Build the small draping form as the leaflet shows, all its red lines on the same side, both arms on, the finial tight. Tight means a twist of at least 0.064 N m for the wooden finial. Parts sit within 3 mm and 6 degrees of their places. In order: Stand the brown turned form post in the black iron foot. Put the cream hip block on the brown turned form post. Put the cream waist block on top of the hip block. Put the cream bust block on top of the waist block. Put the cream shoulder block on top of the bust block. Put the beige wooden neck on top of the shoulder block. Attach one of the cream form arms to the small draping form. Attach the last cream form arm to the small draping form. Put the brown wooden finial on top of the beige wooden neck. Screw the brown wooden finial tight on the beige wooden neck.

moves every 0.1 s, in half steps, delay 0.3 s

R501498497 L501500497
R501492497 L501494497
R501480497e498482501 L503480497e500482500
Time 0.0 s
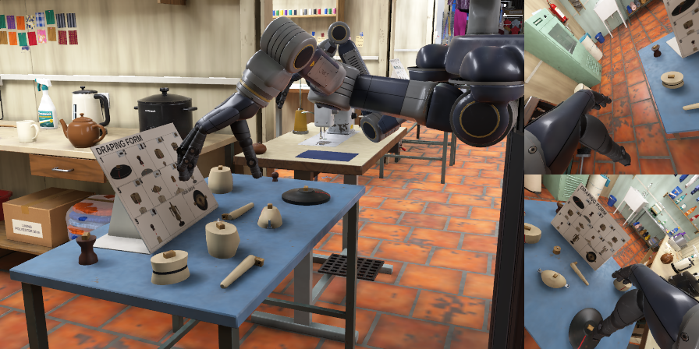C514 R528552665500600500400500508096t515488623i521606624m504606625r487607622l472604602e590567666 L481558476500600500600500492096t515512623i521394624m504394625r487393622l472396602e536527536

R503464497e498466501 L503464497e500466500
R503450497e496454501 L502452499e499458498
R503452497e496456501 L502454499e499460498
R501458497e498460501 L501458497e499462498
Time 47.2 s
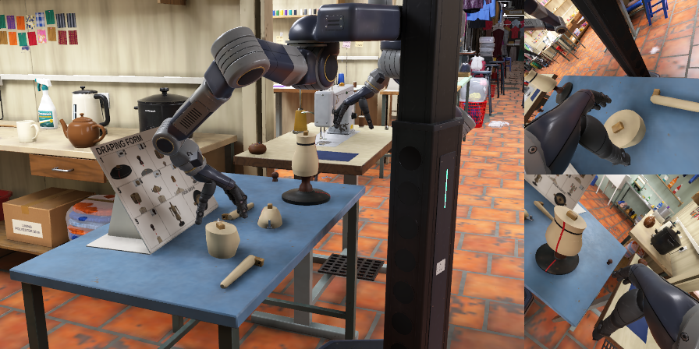C514 R580578725500600500403500525096t515488623i521606624m504606625r487606622l472605602e653572682 L474611573500600499409500458096t515512623i521394624m504394625r487393622l472397603e488514522

L502528499t500490502i500508502m500505501r500504500l500504502
L500520500t500482502i500517502m500513501r500512500l500510505
L500512500m500512500l500510505
L502504499t500488500i500511500m500511500r500510499l500511503
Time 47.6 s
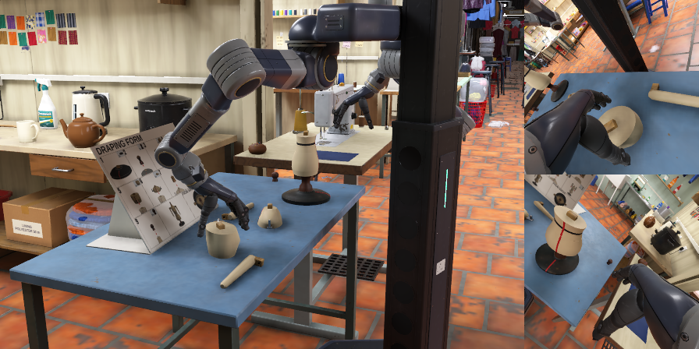C514 R580578725500600500403500525096t515488623i521606624m504606625r487606622l472605602e653572682 L474619573500600499409500458096t515512623i521394624m504394625r487393622l472397603e486519523

Lt500503500i500497500m500511500r500511500l500504502
Lt500494500i499501500m500499500r500505500
Lt501485501i499506501m500499500l500498500
Lt501475499i499511500m500500499l500499500
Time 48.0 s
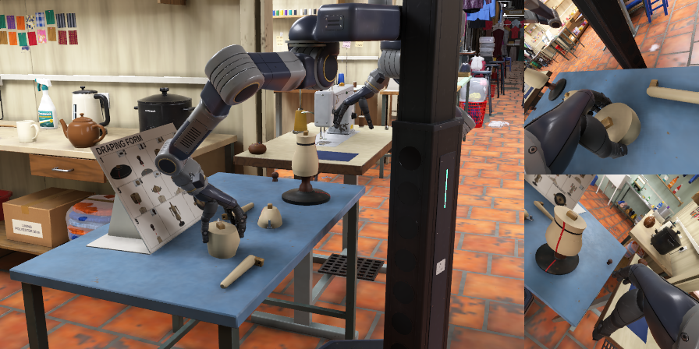C514 R580578725500600500403500525096t515488623i521606624m504606625r487606622l472605602e653572682 L474621573500600499409500458076t515498624i522408625m504407626r487407622l473411609e486520524

Lm500505499
L503486501i500512500r500501500
L504460505500504500500i500514501m500508500r501503500l500501500
L513438521500508500500t500481499
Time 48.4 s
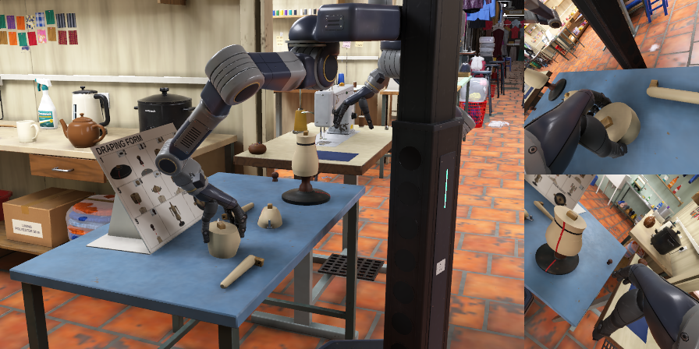C514 R580578725500600500403500525096t515488623i521606624m504606625r487606622l472605602e653572682 L474621573500600499409500458074t515495625i521406625m504406625r487411622l472409609e486520524

L529428549500510500500
L541432571500512500500
L544442582500512500500
L547452583500512500500
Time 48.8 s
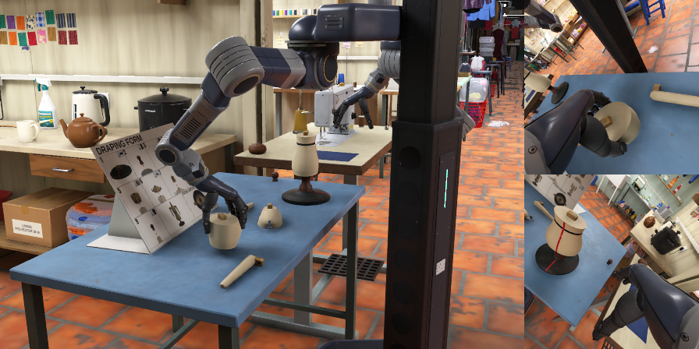C514 R579578725500600500403500525096t515488623i521606624m504606625r487606622l472605602e653572682 L476612577500600499408500462074t515495624i521407625m504406625r488411622l472410609e485512524

L548456581502512499500e462492538
L547458583502512499500e458496544
L547456583502512499500
L548456585502512499500
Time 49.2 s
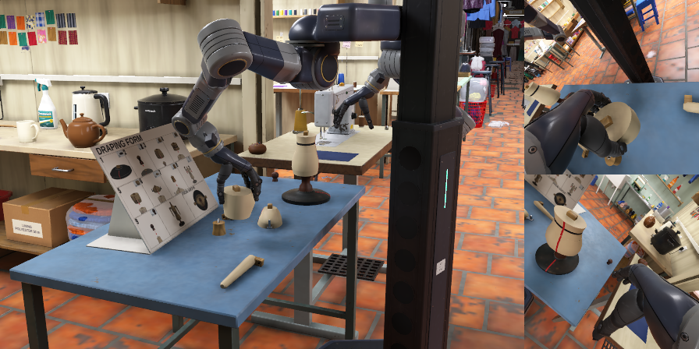C514 R580578725500600500403500525096t515488623i521606624m504606625r487606622l472605602e653572682 L485600594500600499404500471073t515495625i521407626m504406625r488411622l472410609e478507532

L550458585500514500500
L550458585500514500500
L548458585502512499500e455512585
L548456585502512499500e459526585
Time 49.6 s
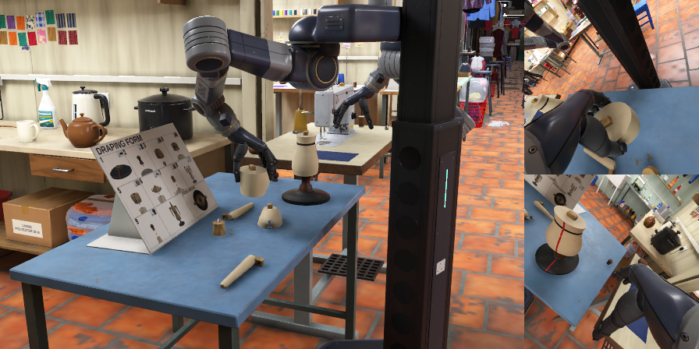C514 R580578725500600500403500525096t515488623i521606624m504606625r487606622l472605602e653572683 L496591613500600499402500480073t515495625i521407626m504406625r488411622l472410609e466505547

L548454585502512499500e467512597
L550452587502512499500
L552454586500512500500
L551456584500512500500
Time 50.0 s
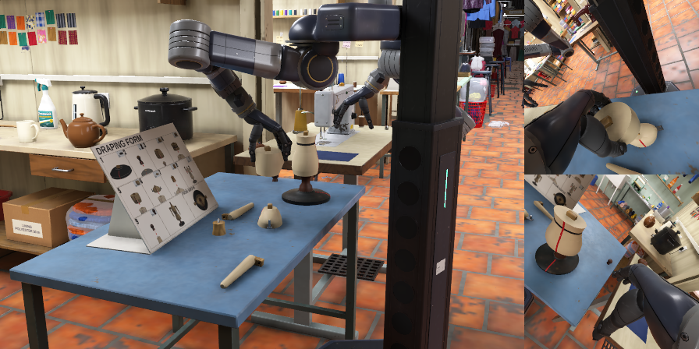C514 R580578725500600500403500525096t515488623i521606624m504606625r487606622l472605602e653572682 L506582632500600499400500490073t515495625i521407626m504406625r488411622l472410609e458507567

L549458583502512499500m501506500r499502500
L546458581502512499500
L546456581502512499500
L546456586502514499500
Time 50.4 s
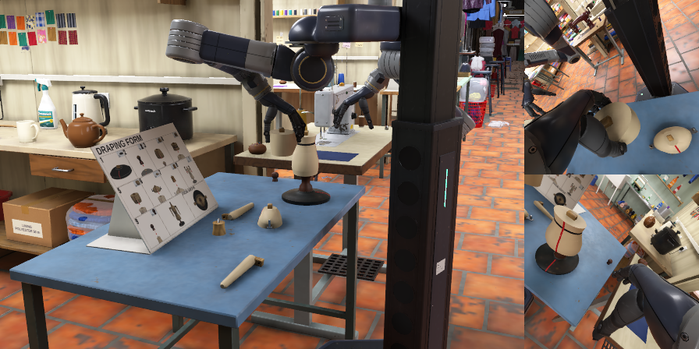C514 R580578725500600500403500525096t515488623i521606624m504606625r487606622l472605602e653572682 L517572651500600499400500500073t515495625i521407626m504407625r488411622l472410609e457503592

L548458587502514499500
L548468585500512500500
L545480578500510500500
L535500560502508499500
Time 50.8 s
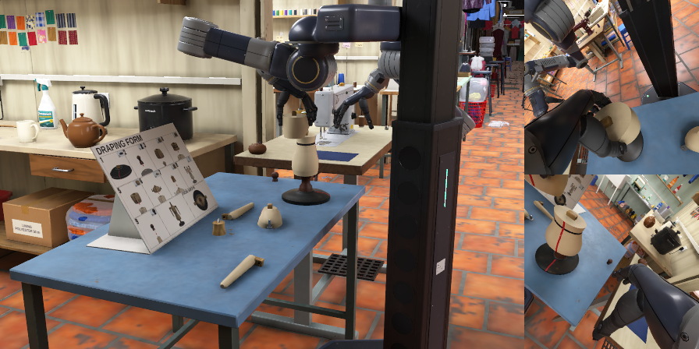C514 R580578725500600500403500525096t515488623i521606624m504606625r487606622l472605602e653572682 L527563670500600499400500510073t515495625i521407626m504406625r487412622l472410609e463502615

L520518533502506499500
L509522514
L503512501503502501500
hold
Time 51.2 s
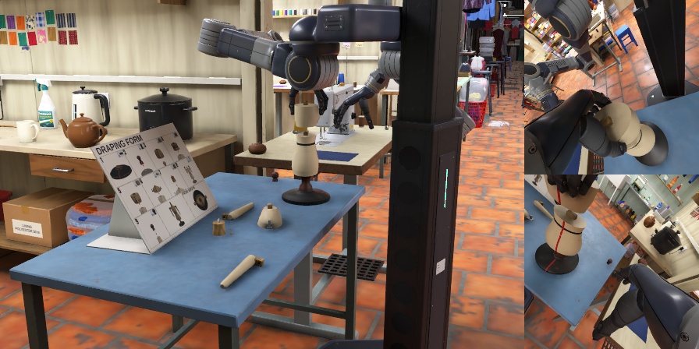C514 R580578725500600500403500525096t515488623i521606624m504606625r487606622l472605602e653572682 L536560686500600499401501517073t515495624i521407626m504406625r487412622l472410609e472504630

hold
hold
L497498499
L492498503499500498500
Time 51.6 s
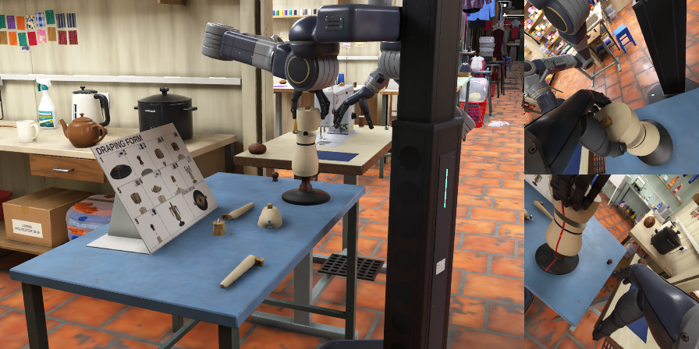C514 R580578725500600500403500525096t515488623i521606624m504606625r487606622l472605602e653572682 L537563687500600499402500518073t515495624i521407626m504406625r487412622l472410609e472505631

L491500503
L494504500499500498500
L497506497
L499508496
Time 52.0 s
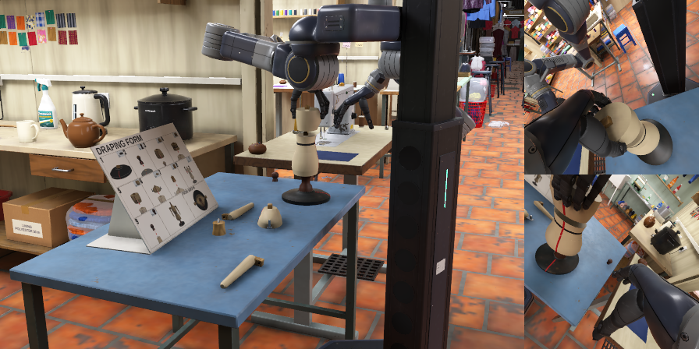C514 R580578725500600500403500525096t515488623i521606624m504606625r487606622l472605602e653572682 L536563688501600499402501518073t515495624i521407626m504406625r487412622l472410609e472505631

L501510497
L501510497t500481499r501503500
L499510498
L499510496
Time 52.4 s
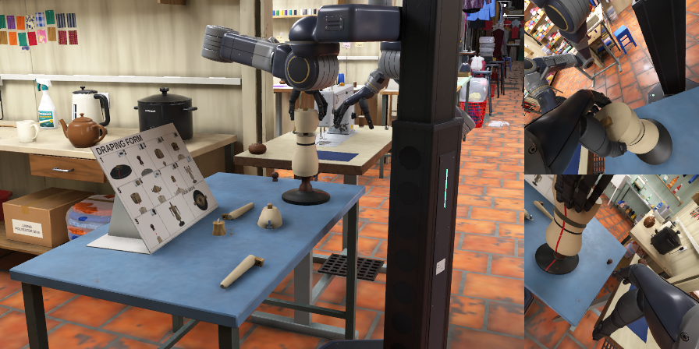C514 R580578725500600500403500525096t515488623i521606624m504606625r487606622l472605602e653572682 L535565688501600499402501518073t515495624i521407626m504406625r487412622l472410609e472507631

L499508496
L499506496
hold
hold
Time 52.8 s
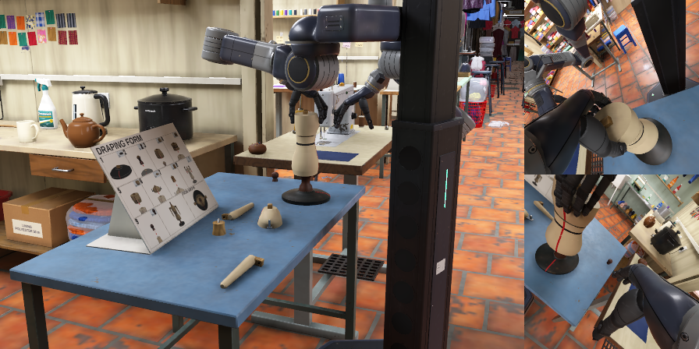C514 R580578725500600500403500525096t515488623i521606624m504606625r487606622l472605602e653572682 L535567688501600499402501518073t515495624i521407626m504406625r487412622l472410609e472508631

L499498498
hold
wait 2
L501500496t500488500i499508500m500504500r500501500
L503502497500498500500t500498500i500501500m500501500
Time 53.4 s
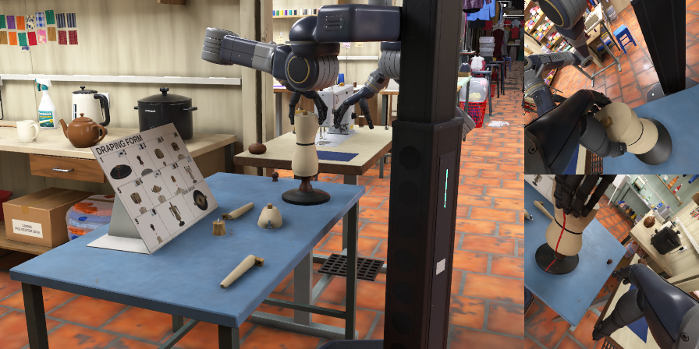C514 R580578725500600500403500525096t515488623i521606624m504606625r487606622l472605602e653572682 L535568688501600499402502518073t515495624i522407626m504406625r487412622l472410609e472508631

Lt500501500i500499500m500499500r500499500l500499500
Lt500502500i500497500m500497500r500497500l500497499
Lt500503500i500496500m500496500r500496500l500496499
L499496496t500508500i500494500m500494500r500491500l500493497
L499472496t500514499i500493500m500490500r500484500l500488494
